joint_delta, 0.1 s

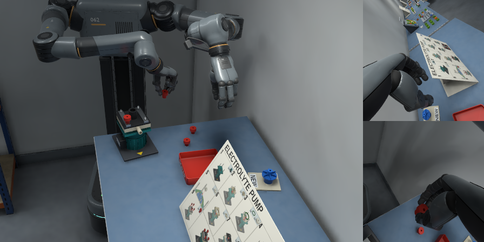R joints 86 17 -67 95 111 -68 -42, 357 217 218, -1 -2 -100, -68 74 -1, 18, tips 16 29 123, 25 62 124, 6 65 124, -14 43 56. L joints 62 78 -40 95 66 -83 48, 654 400 367, -1 1 -100, -94 -34 1, 33, tips 16 -22 124, 26 -72 125, 6 -72 125, -13 -41 67. Torso joints 680. Base. Camera 1760 263 1066, -82 1 -58, 0 100 2

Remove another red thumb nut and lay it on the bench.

R528515404577336681819485t502515496i500493498m500492497r500500500 L498500499500499502501501t500500500i500500500m500500500r500500500 T502 B500500500
